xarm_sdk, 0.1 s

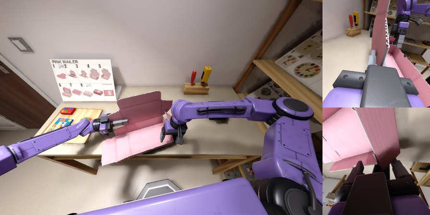R 350 -99 90, -8 20 -98, -3 -98 -20, 81. L 478 121 127, 6 -100 -3, -100 -6 -3, 7. Base. Camera 126 -13 620, 63 -11 -77, -17 -99 0
right.set_servo_cartesian([350.2, -99.0, 90.3, -168.3, 4.8, -0.6])
right.set_gripper_position(731)
left.set_servo_cartesian([477.5, 121.0, 126.8, -140.0, -87.6, -126.8])
left.set_gripper_position(60)
base.move(0.0, 0.0, 0.0)

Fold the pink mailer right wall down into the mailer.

right.set_servo_cartesian([343.9, -100.5, 98.2, -169.8, 4.6, 0.2])
right.set_gripper_position(704)
left.set_servo_cartesian([477.4, 120.9, 125.5, -142.3, -87.9, -124.7])
left.set_gripper_position(4)
